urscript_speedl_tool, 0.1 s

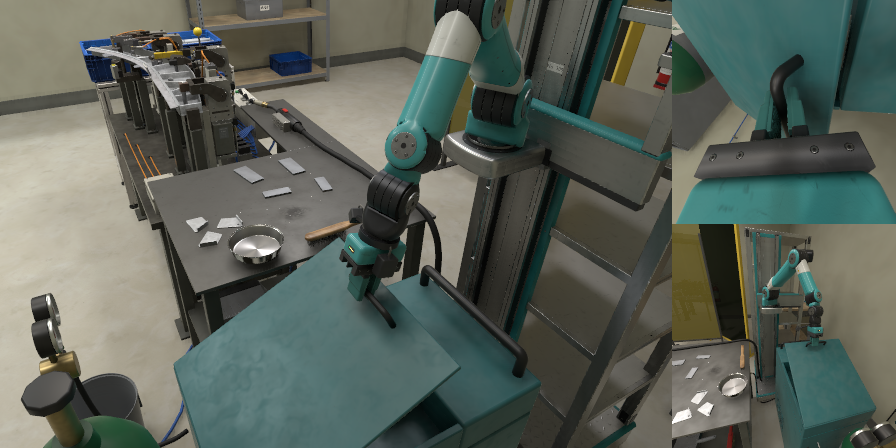R 50 564 631, -24 96 -12, 85 27 45, 12. Camera 851, 0 56 83, 100 -1 0

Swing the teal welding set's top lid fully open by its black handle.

speedl(in_tool([0.005, -0.206, -0.140, 0.05, 0.01, 0.00]), a=5)
rq_move(254)
